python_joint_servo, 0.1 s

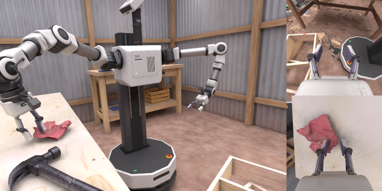R joints 122 51 50 159 79 -68, 493 -664 812, -14 22 -96, 51 -82 -26, 37. L joints 105 51 119 58 -44 -11, 339 252 667, 15 -89 -43, -99 -17 0, 70. Torso joints 518. Camera 1146 -615 1035, -84 49 -22, 51 86 -6
right.servo_j([2.138, 0.887, 0.871, 2.771, 1.376, -1.179])
right.gripper.move(0.037)
left.servo_j([1.832, 0.892, 2.077, 1.017, -0.764, -0.194])
left.gripper.move(0.070)
torso.move(0.518)

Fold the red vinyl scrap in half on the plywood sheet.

right.servo_j([2.135, 0.889, 0.878, 2.770, 1.366, -1.179])
